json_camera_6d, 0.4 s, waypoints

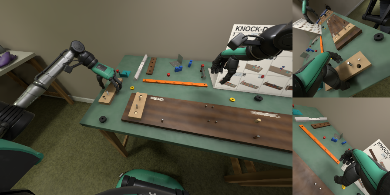R 293 -88 423, 3 64 76, -5 -76 65, 52, tips 15 13 124, 21 80 125, 4 80 125, -12 81 122, -28 83 110. L -193 -52 570, 3 64 77, -98 -15 16, 76, tips 15 -1 124, 24 -92 125, 7 -92 125, -10 -40 66, -21 -39 59. Base. Head 12 42. Camera 426, -3 -64 -76
{"right": {"position": [0.293, -0.088, 0.423], "rotation": [-0.998, 0.060, -0.005, -0.049, -0.763, 0.645], "gripper": 0.052, "thumb": [0.015, 0.013, 0.124], "index": [0.021, 0.080, 0.125], "middle": [0.004, 0.080, 0.125], "ring": [-0.012, 0.081, 0.122], "little": [-0.028, 0.083, 0.110]}, "left": {"position": [-0.193, -0.052, 0.570], "rotation": [-0.217, 0.752, -0.623, -0.976, -0.150, 0.160], "gripper": 0.076, "thumb": [0.015, -0.001, 0.124], "index": [0.024, -0.092, 0.125], "middle": [0.007, -0.092, 0.125], "ring": [-0.010, -0.040, 0.066], "little": [-0.021, -0.039, 0.059]}, "base": [0.000, 0.000, 0.000], "head": [0.210, 0.732]}

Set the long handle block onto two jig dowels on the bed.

{"right": {"position": [0.293, -0.088, 0.423], "rotation": [-0.998, 0.060, -0.005, -0.049, -0.762, 0.645], "gripper": 0.052, "thumb": [0.015, 0.013, 0.124], "index": [0.021, 0.080, 0.125], "middle": [0.004, 0.080, 0.125], "ring": [-0.012, 0.081, 0.122], "little": [-0.028, 0.083, 0.110]}, "left": {"position": [-0.193, -0.046, 0.578], "rotation": [-0.212, 0.749, -0.628, -0.977, -0.148, 0.154], "gripper": 0.076, "thumb": [0.015, -0.001, 0.124], "index": [0.024, -0.091, 0.125], "middle": [0.007, -0.092, 0.125], "ring": [-0.010, -0.040, 0.065], "little": [-0.022, -0.039, 0.059]}, "base": [0.000, 0.000, 0.000], "head": [0.210, 0.730]}
